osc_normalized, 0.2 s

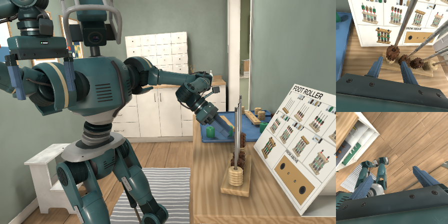R 259 -326 345, 0 0 -100, 0 -100 0, 110. L 513 163 122, 71 17 -68, 23 -97 0, 49. Base. Camera 807 -593 408, -57 78 -25, 81 58 -7

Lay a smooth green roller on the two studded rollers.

[0.000, 0.000, 0.000, 0.000, 0.000, 0.000, -1.00, -0.051, 0.079, 0.022, 0.000, 0.000, 0.000, -0.13, 0.000, 0.000, 0.000]
